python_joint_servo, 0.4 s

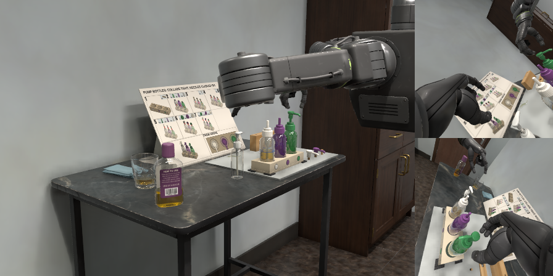R joints 112 63 -111 129 86 -48 18, 438 -144 207, 1 -1 -100, 64 76 0, 37, tips 12 15 105, 19 64 105, 5 64 105, -8 34 56, -18 33 50. L joints 76 77 -90 134 10 -16 71, 475 141 222, 48 -43 -77, -57 52 -64, 25, tips 6 -21 104, 17 -79 105, 5 -37 53, -9 -36 47, -18 -35 42. Torso joints 653. Base. Camera -310 1153 397, 65 -73 -20, -75 -66 -1
right.servo_j([1.959, 1.101, -1.933, 2.246, 1.494, -0.833, 0.321])
right.gripper.move(0.037)
right.move_thumb(0.012, 0.015, 0.105)
right.move_index(0.019, 0.064, 0.105)
right.move_middle(0.005, 0.064, 0.105)
right.move_ring(-0.008, 0.034, 0.056)
right.move_little(-0.018, 0.033, 0.050)
left.servo_j([1.329, 1.347, -1.569, 2.340, 0.166, -0.284, 1.245])
left.gripper.move(0.025)
left.move_thumb(0.006, -0.021, 0.104)
left.move_index(0.017, -0.079, 0.105)
left.move_middle(0.005, -0.037, 0.053)
left.move_ring(-0.009, -0.036, 0.047)
left.move_little(-0.018, -0.035, 0.042)
torso.move(0.653)
base.move(0.000, 0.000, 0.000)

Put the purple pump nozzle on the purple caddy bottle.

right.servo_j([1.911, 1.358, -2.023, 2.253, 1.587, -0.785, -0.063])
right.move_index(0.020, 0.064, 0.105)
right.move_little(-0.017, 0.033, 0.049)
left.servo_j([1.329, 1.346, -1.569, 2.338, 0.167, -0.283, 1.245])
left.move_index(0.017, -0.078, 0.105)
left.move_ring(-0.009, -0.035, 0.047)
